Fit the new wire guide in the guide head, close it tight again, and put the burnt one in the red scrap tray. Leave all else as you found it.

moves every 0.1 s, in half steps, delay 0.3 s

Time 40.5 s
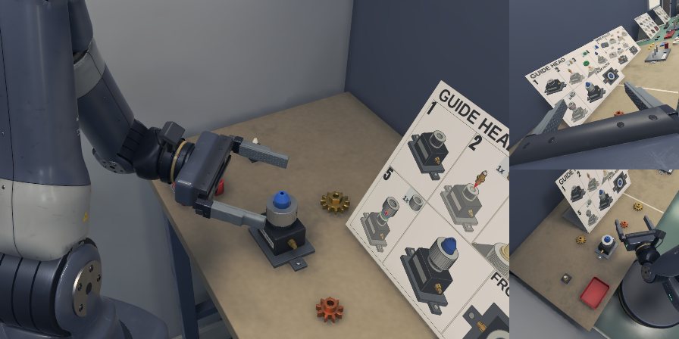C540 R506633397595514472471510405110e443545388

hold
R498502509502492511500
R498508523504482525500
R497510530504476535500
R498510533502472538500
R495510534502470538500
R494510535500472540500
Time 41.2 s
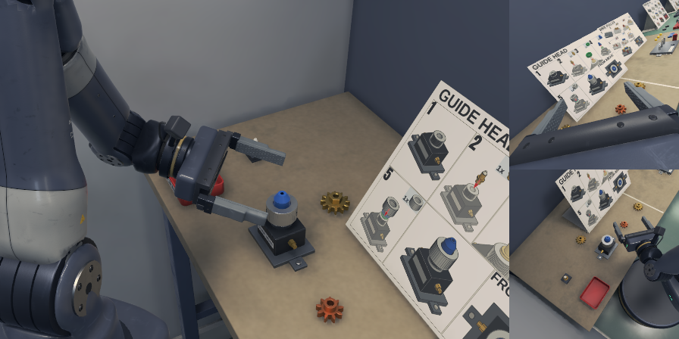C540 R505634401595526481478508403110e441543381

R491508536498472540500
R491508536498470540500
R491508533495468541500
R491508536493468540500
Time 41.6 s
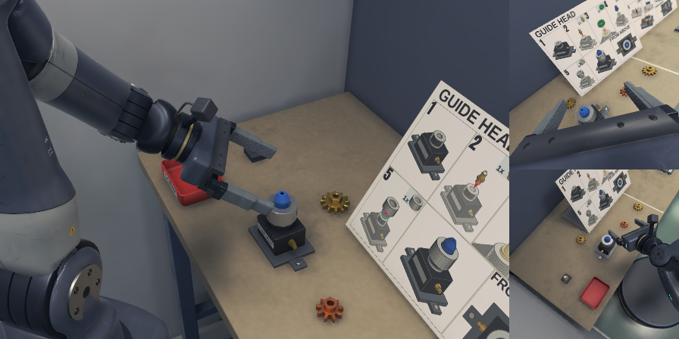C540 R505636407587549498495504400110e437540362

R491506536492466538500
R491506533487468538500
R492504524490476527500
R494502511496488512500
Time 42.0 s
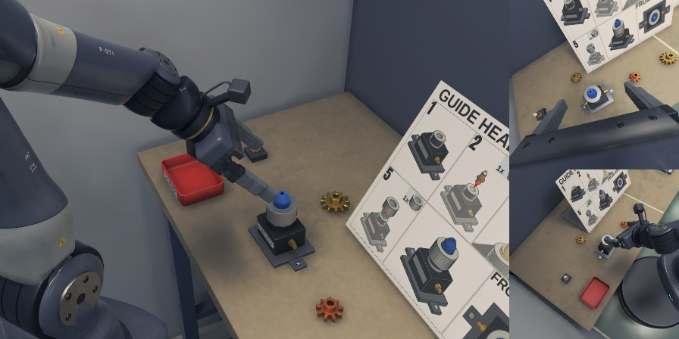C540 R502638416564576514520501402110e433540352

hold
hold
R500502500502504504462
R504504501514530515500
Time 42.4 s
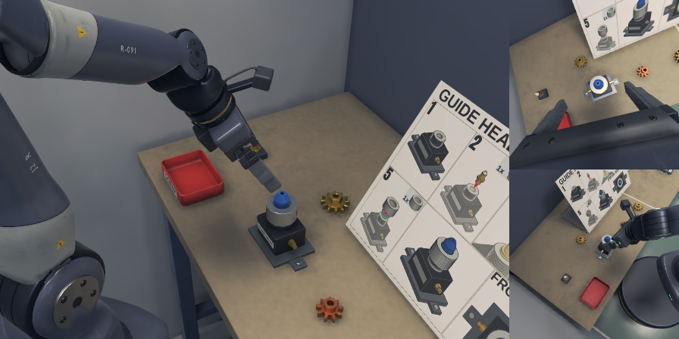C540 R501639420549585517534500406110e433540354

R512508501523560527500
R514510501526574532500
R513510502525576531500
R512508501523578529500
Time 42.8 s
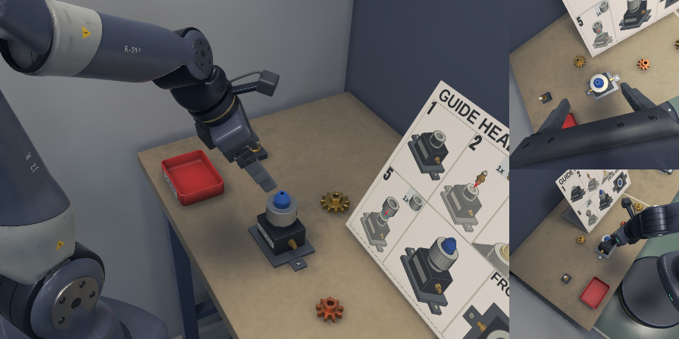C540 R501639420546587517524506403097e434540355

R512508501520580530500
R513508499517580527500
R512508501513580527500
R512508501509580524500
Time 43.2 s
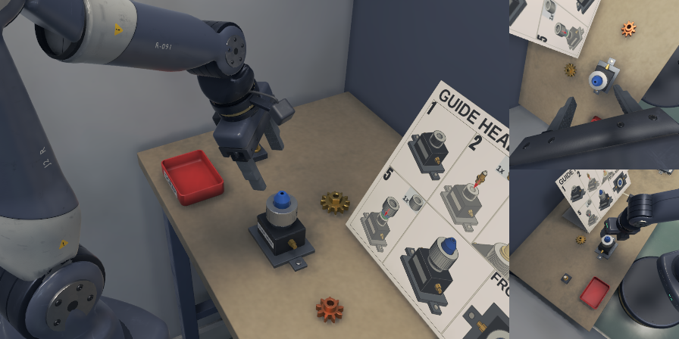C540 R504641420531594511458524413072e439540361

R512510501507582525500
R510510500505582524500
R510512500503582520500
R509514502501584516500
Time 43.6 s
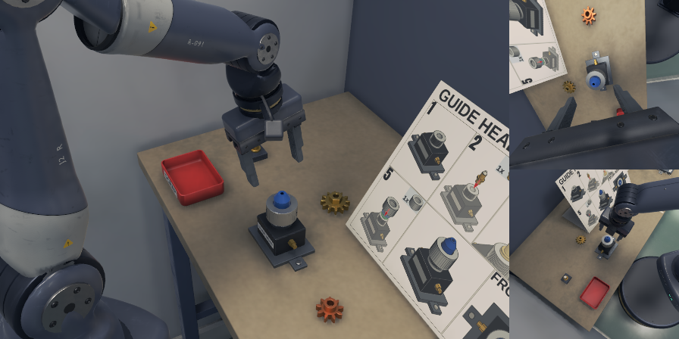C540 R507643420517598506412518457072e445541367

R507518500499584514500
R506524499499584512500
R504528498500582507500
R503532500499584504500
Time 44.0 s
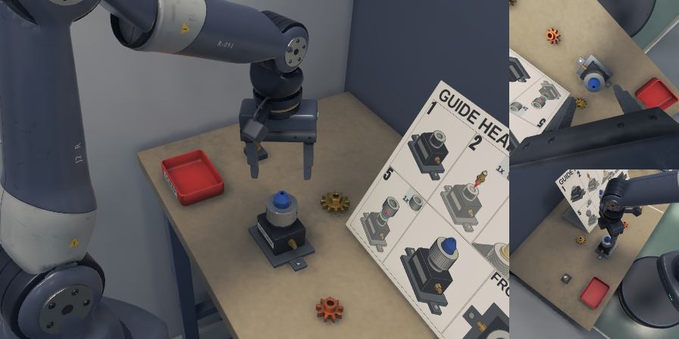C540 R509646421505600501402505519072e452543372

R500534500499584502500
R500536500499582502500
R498538499500584500500
R500538497500584500500
